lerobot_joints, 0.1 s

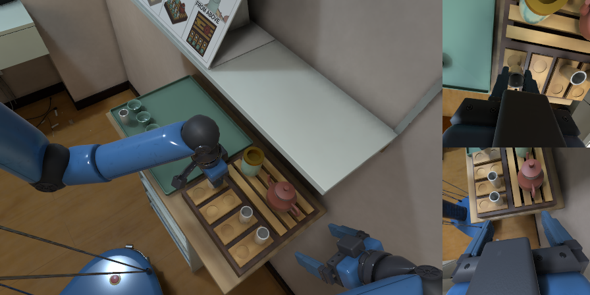R joints 12 38 58 40 -108 -102, 619 -188 164, -10 64 -76, 99 16 0, 94. L joints -20 10 101 -5 -102 27, 503 85 104, 17 3 -98, 15 -99 -1, 29. Torso joints 785. Base. Camera 326 -234 778, 29 48 -83, 89 -45 5
{"right_j1.pos": 11.5, "right_j2.pos": 38.1, "right_j3.pos": 58.3, "right_j4.pos": 39.6, "right_j5.pos": -107.9, "right_j6.pos": -101.9, "right_grip.pos": 100, "left_j1.pos": -19.8, "left_j2.pos": 9.8, "left_j3.pos": 100.7, "left_j4.pos": -5.3, "left_j5.pos": -101.7, "left_j6.pos": 27.0, "left_grip.pos": 31, "t1.pos": 784.9, "forward.pos": 0.0, "left.pos": 0.0, "turn_left.pos": 0.0}

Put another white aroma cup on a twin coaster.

{"right_j1.pos": 11.5, "right_j2.pos": 38.1, "right_j3.pos": 58.4, "right_j4.pos": 39.6, "right_j5.pos": -108.0, "right_j6.pos": -101.8, "right_grip.pos": 100, "left_j1.pos": -23.0, "left_j2.pos": 13.3, "left_j3.pos": 95.6, "left_j4.pos": -5.5, "left_j5.pos": -100.2, "left_j6.pos": 30.2, "left_grip.pos": 29, "t1.pos": 784.9, "forward.pos": -0.2, "left.pos": 0.0, "turn_left.pos": 0.0}
